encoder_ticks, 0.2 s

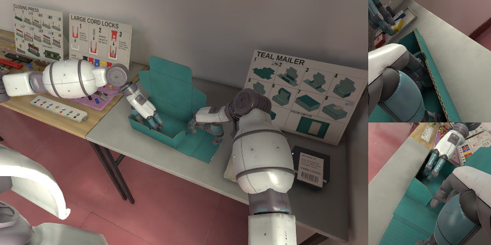R joints 39 45 -23 100 87 -79 -59, 607 -243 889, 2 10 -99, 11 99 11, 47, tips 22 12 153, 21 103 153, 8 55 93. L joints 66 37 -70 97 83 -60 -49, 606 20 824, 5 1 -100, 11 99 1, 55, tips 22 -20 153, 30 -95 155, 6 -96 154. Torso joints 523. Base. Camera 109 -414 1548, 59 30 -74, 42 -90 -3
2494,2556,1784,3188,3034,1146,1374,47,22,12,153,21,103,153,8,55,93,2803,2471,1251,3152,2997,1367,1486,55,22,-20,153,30,-95,155,6,-96,154,523,0,0,2048

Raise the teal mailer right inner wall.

2482,2559,1788,3145,3040,1153,1322,37,23,18,142,22,98,145,8,55,93,2803,2464,1238,3146,2969,1367,1499,70,21,-17,153,30,-118,154,6,-96,154,522,0,0,2048
